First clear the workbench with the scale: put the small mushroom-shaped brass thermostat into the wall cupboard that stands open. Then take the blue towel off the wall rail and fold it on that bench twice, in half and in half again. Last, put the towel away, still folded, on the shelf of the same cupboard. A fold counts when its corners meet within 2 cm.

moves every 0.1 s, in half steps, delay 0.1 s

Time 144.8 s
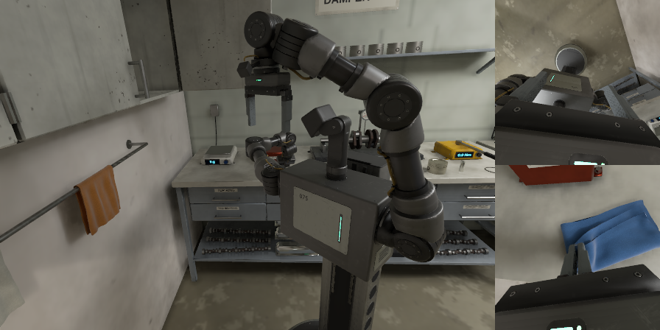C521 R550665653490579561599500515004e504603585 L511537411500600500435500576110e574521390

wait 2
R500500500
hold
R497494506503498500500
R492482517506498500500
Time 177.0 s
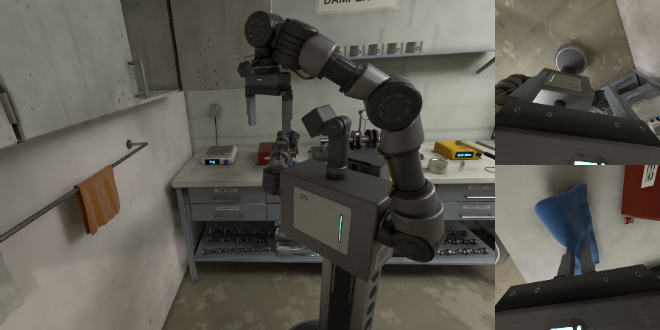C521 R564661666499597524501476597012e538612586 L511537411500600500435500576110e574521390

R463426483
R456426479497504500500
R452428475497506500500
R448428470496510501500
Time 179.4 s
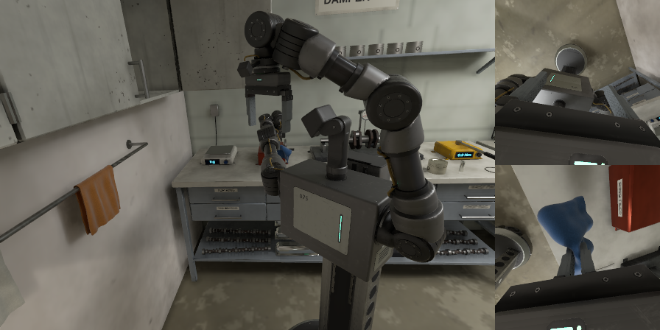C521 R543630656502598521511479597012e522589585 L511537411500600500435500576110e574521390

hold
hold
hold
hold
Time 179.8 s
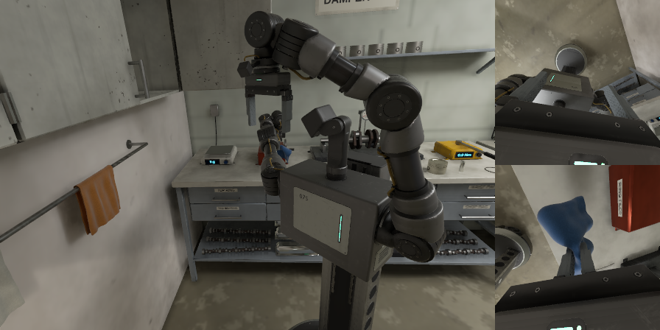C521 R543630656502598521511479597012e522589585 L511537411500600500435500576110e574521390

hold
hold
E509495
E533482
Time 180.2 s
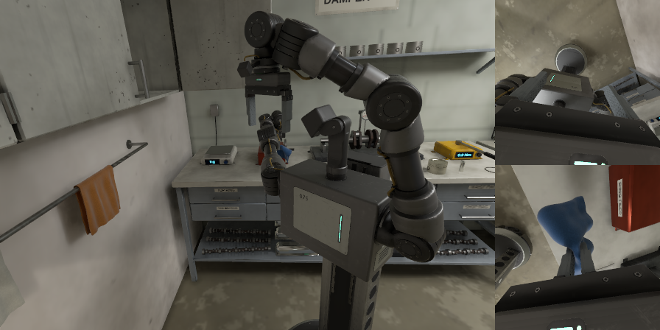C521 R543630656502598521511479597012e522589585 L511537411500600500435500576110e574521390

E566463
E600443
E624429
E635422
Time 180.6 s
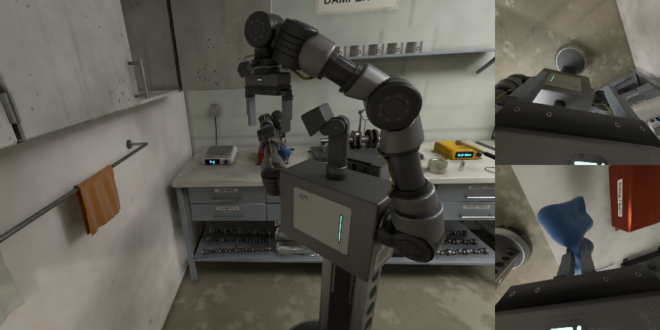C521 R543630656502598521511479597012e522589585 L511537411500600500435500576110e574521390

E631425
E611437
E578456
hold
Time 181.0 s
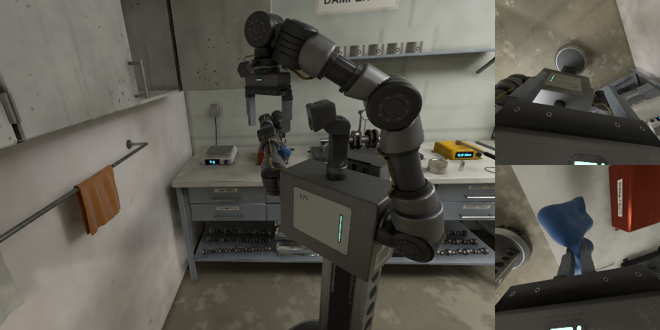C521 R543630656502598521511479597012e522589585 L511537411500600500435500576110e574521390

hold
hold
hold
hold
hold
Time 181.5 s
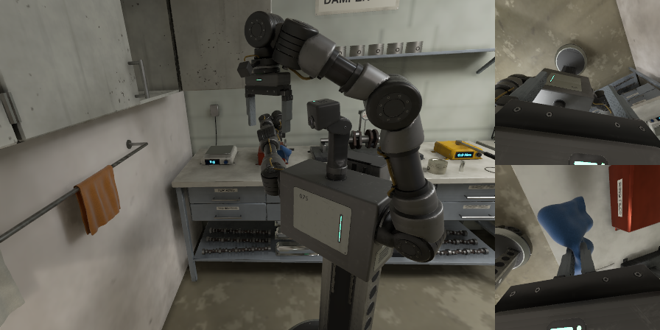C521 R543630656502598521511479597012e522589585 L511537411500600500435500576110e574521390

hold
E492500
E468500
E435500
E402500
E380500
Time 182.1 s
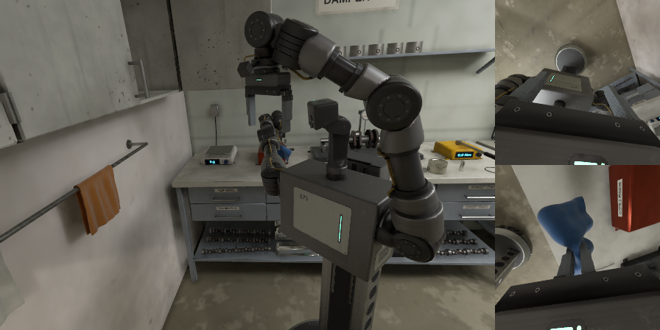C521 R543630656502598521511479597012e522589585 L511537411500600500435500576110e574521390

E374500
E386500
E416500
hold
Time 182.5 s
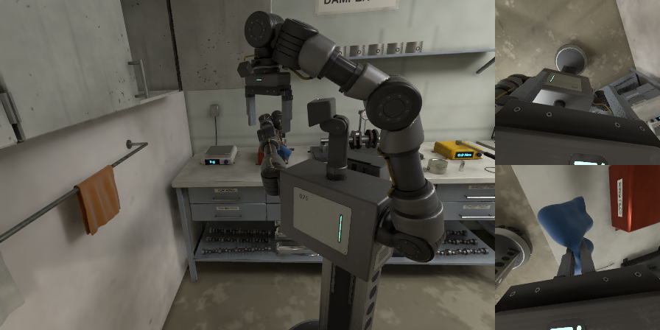C521 R543630656502598521511479597012e522589585 L511537411500600500435500576110e574521390

hold
hold
hold
hold
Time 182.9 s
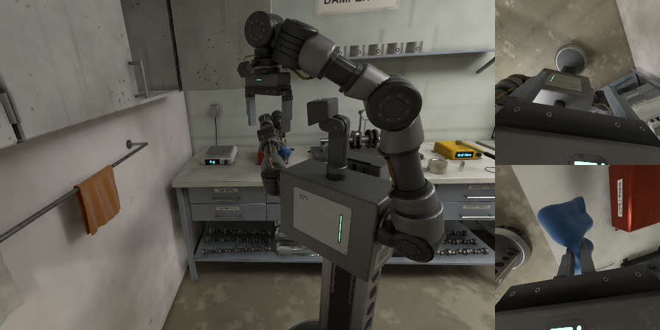C521 R543630656502598521511479597012e522589585 L511537411500600500435500576110e574521390

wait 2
R480498503499516506500
R458498504498530511500
R442498506499540516500
R442500506501542514500
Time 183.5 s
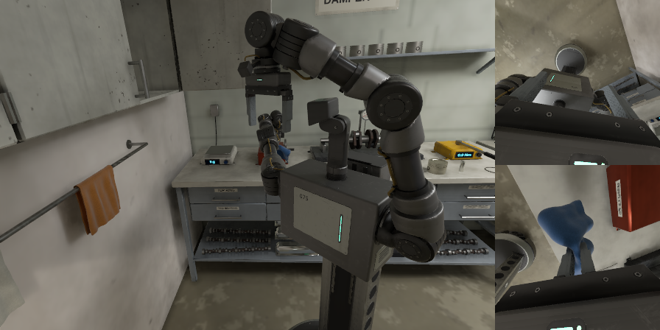C521 R540630656500598520520480596012e520589585 L511537411500600500435500576110e574521390

R443500508501542514500
R445498507499542516500
R445498507500542517500
R446498508500542517500
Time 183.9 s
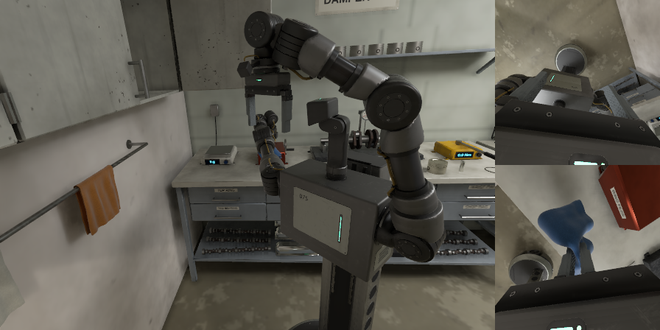C521 R529630657496598520547484587011e515590585 L511537411500600500435500576110e574521390

R444498509500542517500
R446498508500542517500
R446498508500540517500
R447498510500540517500
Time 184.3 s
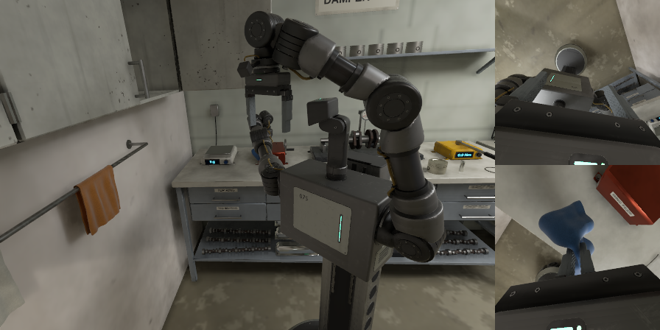C521 R518630659491597522570490571011e511591584 L511537411500600500435500576110e574521390

R447496510500540517500
R447496510502542519500
R450496510502542519500
R450496510503540520500
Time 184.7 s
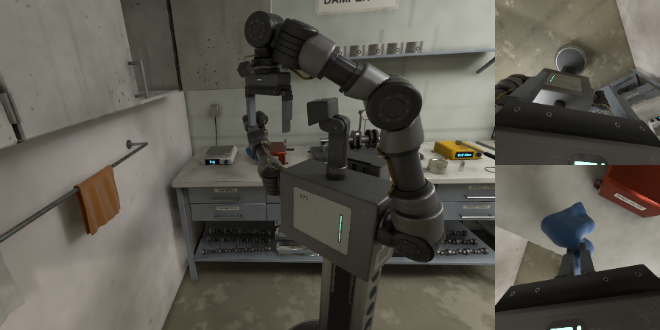C521 R508630661487596525586499551010e507593584 L511537411500600500435500576110e574521390

R451494512503538520500
R452494513501538522500
R454494515501540522500
R455494514503540523500
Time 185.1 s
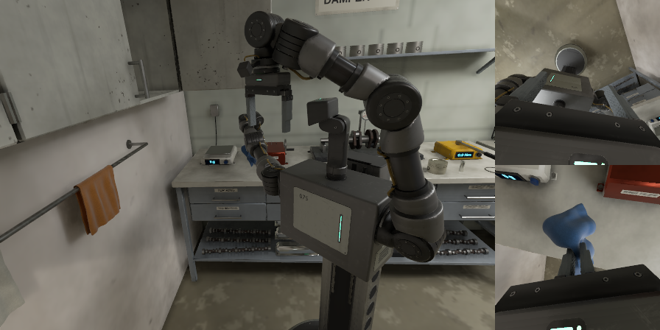C521 R499629663481593530596510527010e503595584 L511537411500600500435500576110e574521390

R455492514504538522500
R455490514504538522500
R456492515504538522500
R458490514505538524500
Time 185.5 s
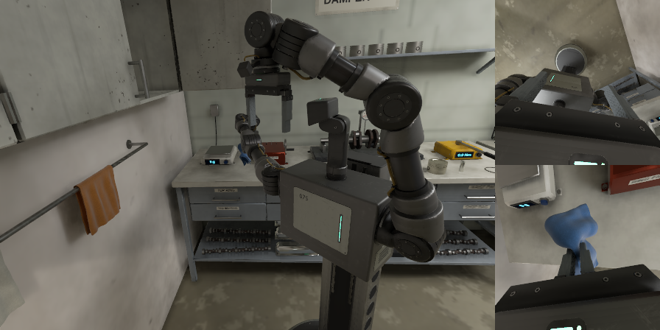C521 R490628666476590537597524503010e499597583 L511537411500600500435500576110e574521390

R458490514505538524500
R457490513505536524500
R456490511505536524500
R452488509507536525500
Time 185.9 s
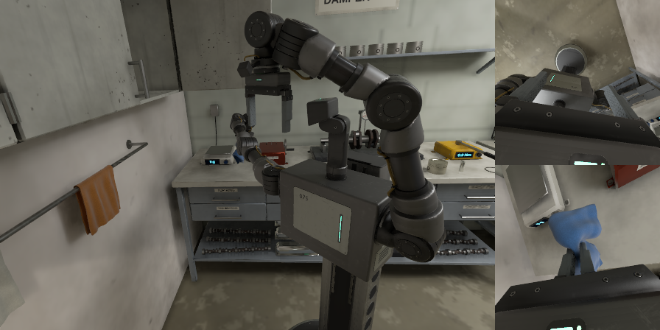C521 R482626669474585546590538481010e493600582 L511537411500600500435500576110e574521390

R450486507508538524500
R446484505508536524500
R442484499510536523500
R437482493513536523500
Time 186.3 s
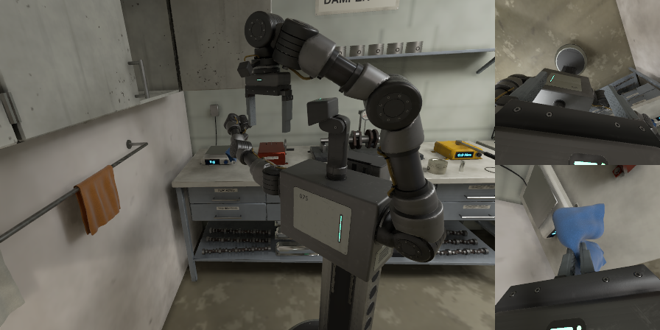C521 R472624670473578556577553464010e484604579 L511537411500600500435500576110e574521390

R427478480514536522500
R419472469517534522500
R418468452514530519500e371450399
R422470434509528516500e376430383
